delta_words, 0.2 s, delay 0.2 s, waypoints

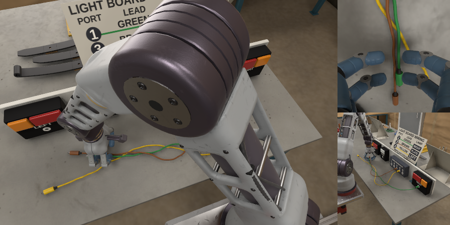R -196 704 269, 1 100 4, -3 4 -100, 22, tips 19 -19 131, 18 19 131, -18 19 131, -18 -19 131. Base. Camera 739, 2 86 51, 100 -2 0

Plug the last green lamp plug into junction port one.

R left 19 down 10 near 9 tipaway 0 open 1t500499500i500500499m500500499r500500500 B500500500
